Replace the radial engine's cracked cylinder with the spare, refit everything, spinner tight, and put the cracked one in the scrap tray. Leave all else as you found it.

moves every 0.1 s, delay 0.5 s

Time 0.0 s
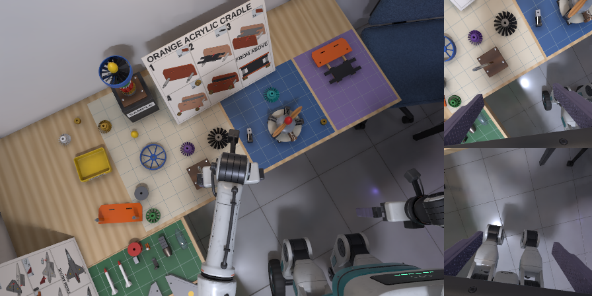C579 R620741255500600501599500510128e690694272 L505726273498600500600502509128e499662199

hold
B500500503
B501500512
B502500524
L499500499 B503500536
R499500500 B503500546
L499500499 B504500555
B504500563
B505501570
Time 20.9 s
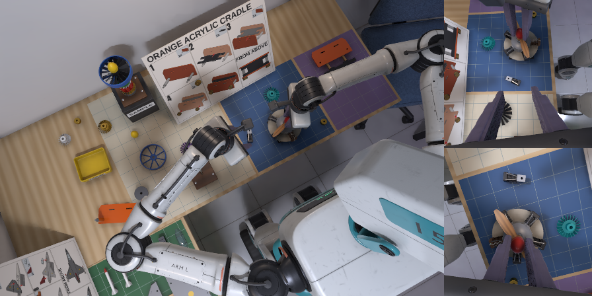C579 R556760328499600501492499600025e628678348 L516738308533591526559502419050e449688231

R500500500
hold
hold
hold
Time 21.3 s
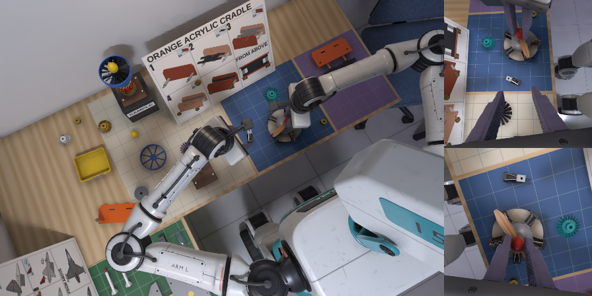C579 R556759328499600501492499600031e628678348 L516738308533591526559502419050e449688231

R500500500500504500500
R500500500500510500500
R501500500500519500500e498496499
R501500500500527500500
R500500500500537500500
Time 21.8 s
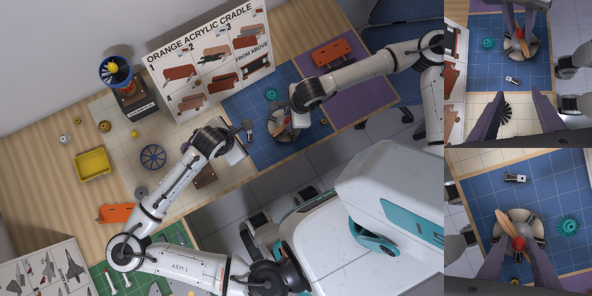C579 R556759328499600501493499600038e628678348 L516738308533591526559502419050e449688231

R500500500499545500500
R500500500499550500500
R500500501500552500500
R500500501500552500500
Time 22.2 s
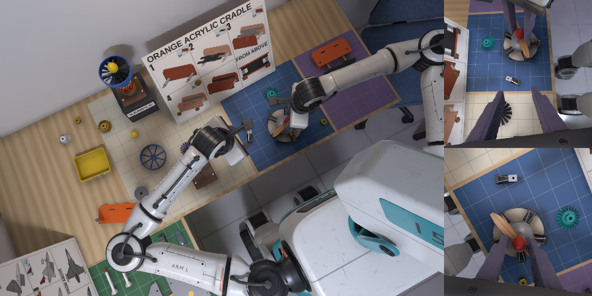C579 R556759328499600501514499599038e628677348 L516738308533591526559502419050e449688231

R501500500500551500500e500497500
R501501500500552500500
R500501500500552500500
R500501500500552500500
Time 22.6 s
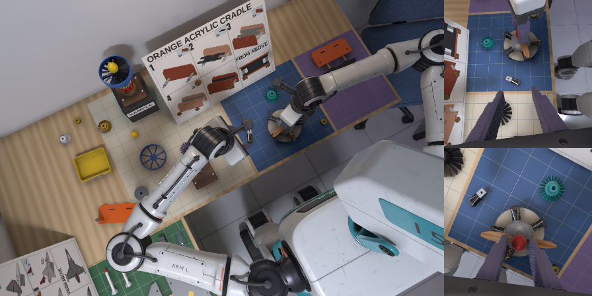C579 R557759328500600500574500567038e628677348 L516738308533591526559502419050e449689231

R500500500500552500500e501496500
R500500499500552500500
R500500499500552500500
R500500500500552500500
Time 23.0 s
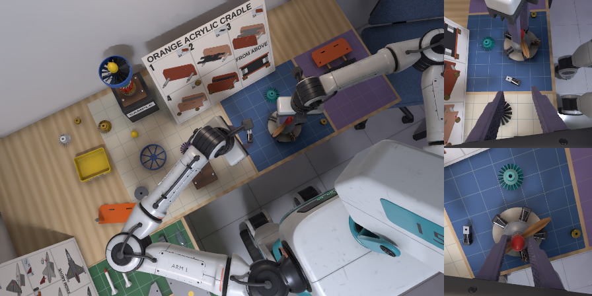C579 R557759328500600501600500495038e628676348 L516738308533591526558502419050e449688231

R500500501500552501500
R500500501500551501500
R500500500500551500500e500498500
R500500500500552500500
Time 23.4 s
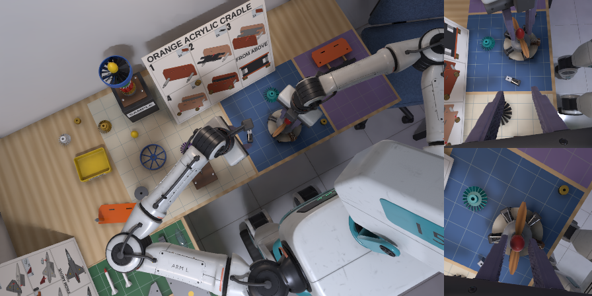C579 R558759328501600500567499426038e627676348 L516738308533591526559502419050e449688231

R499500500500552500500
R500500500500552500500
R500500500500552500500e500498500
R500500500500552500500
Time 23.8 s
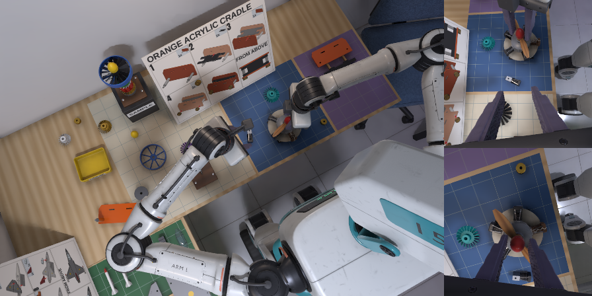C579 R558759327500600500495500400038e628677348 L516738308533591526559502419050e449688231

R500499500500552500500
R500500500500552500500e498496499
R500500500500552500500
R500499500500550500500
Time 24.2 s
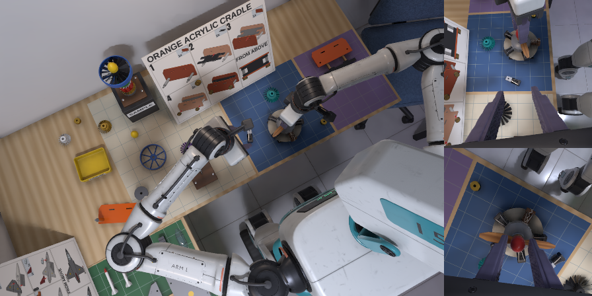C579 R557759327500600499426499433038e628676348 L516738308533591526559502419050e449688231

R500499499500548500500
R500501500500541500500
R500501500499533500500
R500500500499523500500
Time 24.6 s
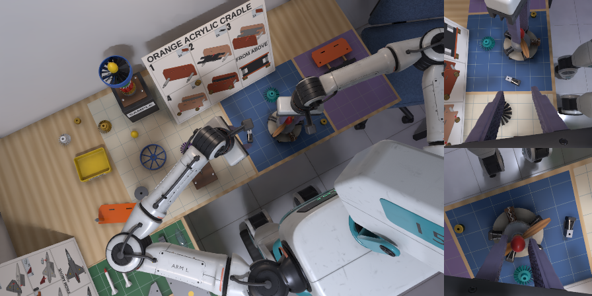C579 R556759327499600500400499496038e628675348 L516738308533591526559502419050e449688231

R500500500500513500500
R500500500500506499500
hold
R500500500500500500500
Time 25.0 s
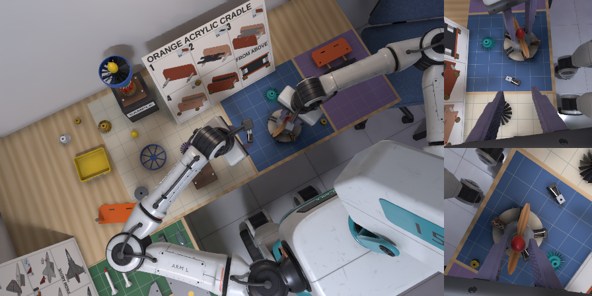C579 R556759328499600500425499566038e627675348 L516738308533591526559502419050e449688231

hold
R500500500500500500462
hold
hold
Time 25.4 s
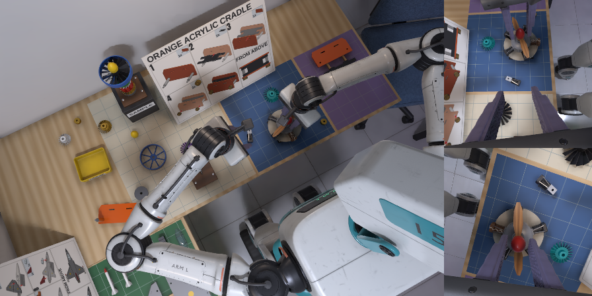C579 R556759328500600500439500579038e627675348 L516738308533591526559502419050e449688231

hold
hold
hold
hold
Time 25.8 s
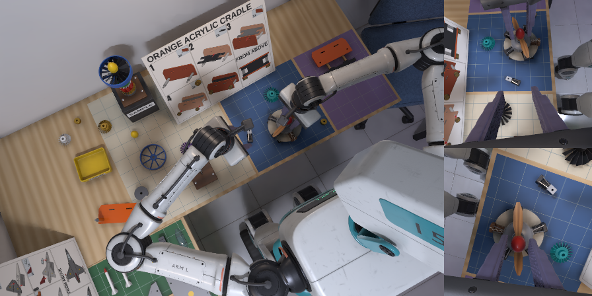C579 R556759328499600500438500579038e627675348 L516738308533591526559502419050e449688231

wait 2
R500500499500495500500
R500500499500490500500
R500500499500481500500
R500500499500472500500e500497500
R500500499500462500500
R500500499500455500500
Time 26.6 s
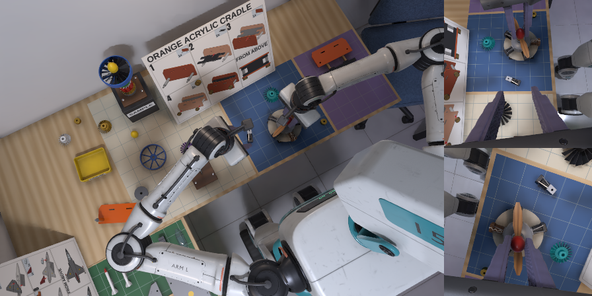C579 R556759328499600500438500579025e627675348 L516738308533591526559502419050e449688231

R500500499500451501500
R501500499500449501500
R500500499500448500500
R500500499500448500500e500499500
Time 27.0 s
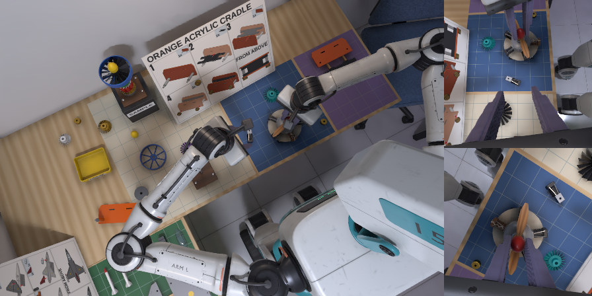C579 R556759328500600500419500559025e627675348 L516738308533591526559502419050e449688231

R500500499499448500500
R500499500499448500500
R500499500500448500500
R500499500500448500500
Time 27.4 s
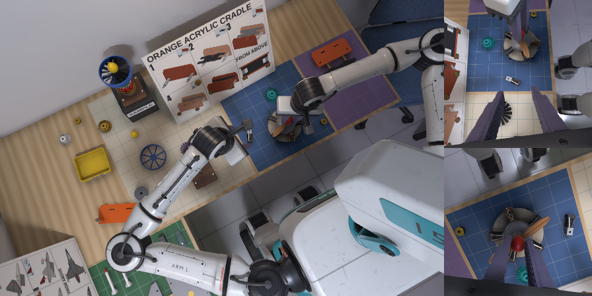C579 R556759327500600500400500491025e627676348 L516738308533591526559502419050e449688231

R500499499499448500500e501498500
R500499499499448500500
R500499499499448500500
R500498499499448500500
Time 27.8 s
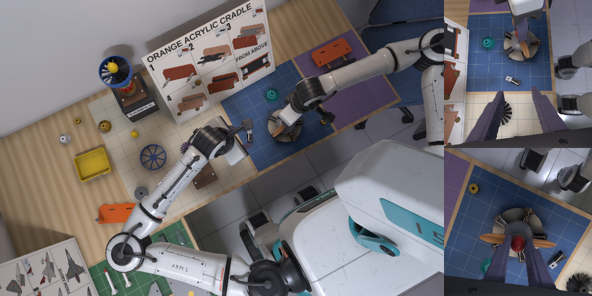C579 R557759327501600499436500423025e627676348 L516738308533591526559502419050e449688231

R500498499499448500500
R500498499500448500500e501497500
R500498499500448500500
R500498499499448500500
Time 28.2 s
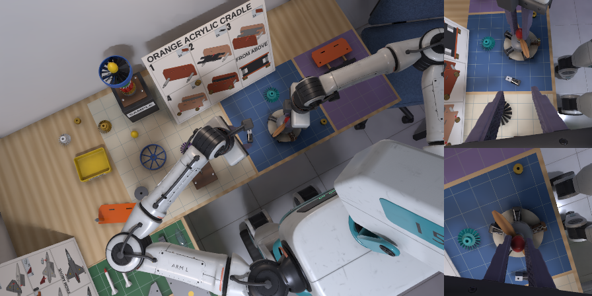C579 R558759328501600500510500401025e628676348 L516738308533591526559502419050e449688231

R500498499499448500500
R501498499500448499500
R501498499500448500500
R501498499500448500500e498498499
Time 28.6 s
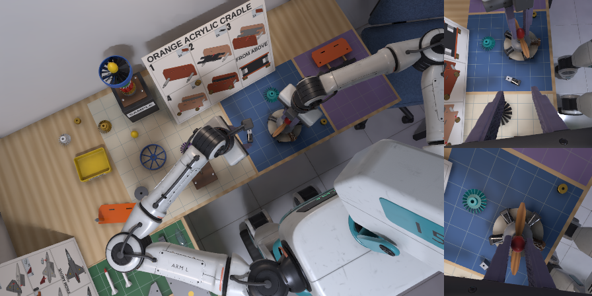C579 R558759328500600501578500437025e628676348 L516738308533591526559502419050e449688231

R500498499500448499500
R500498499500449499500
R500498499500450500500
R500498499500452500500
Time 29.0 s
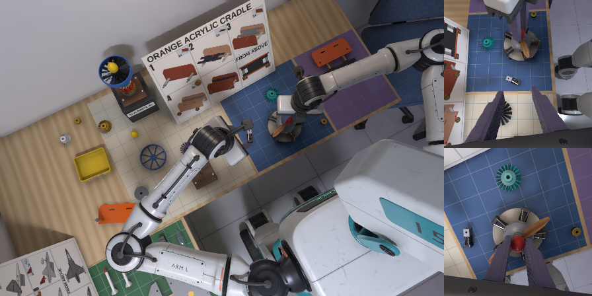C579 R557759329500600501599500511025e628677348 L516738308533591526559502419050e449688231

R500498499500458500500e499498500
R500498499500467500500
R500498499500478500500
R501498499500487500500
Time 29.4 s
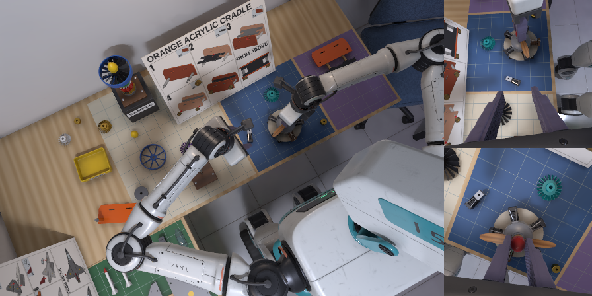C579 R557759329499600501563500578025e628677348 L516738308533591526559502419050e449689231

R501498499500493500500
hold
hold
R500498499500501500515
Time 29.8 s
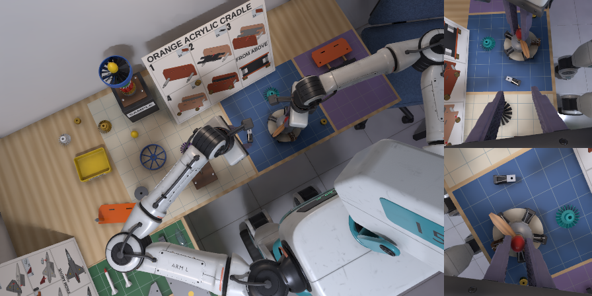C579 R556759329499600500505500600025e628677348 L516738308533591526558502419050e449688231

R500498499500501500512
hold
hold
hold
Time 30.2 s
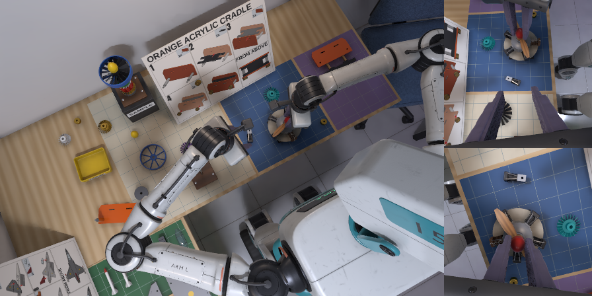C579 R556759328499600500492500600025e628677348 L516738308533591526559502419050e449688231

hold
hold
hold
R500500501500504500500
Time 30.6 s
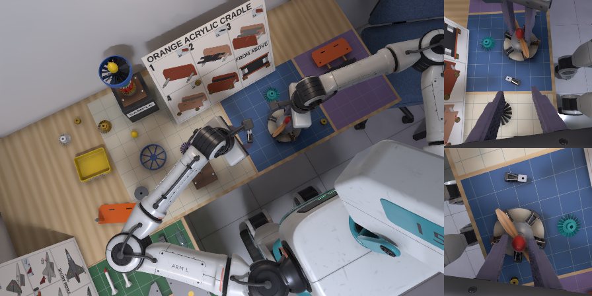C579 R556759328499600500492500600037e628677348 L516738308533590526559502419050e449688231

R500500501500510500500
R500500500500519500500
R501500500500528500500
R501500500500537500500
R500501500500545500500e497497499
R499501500500550500500
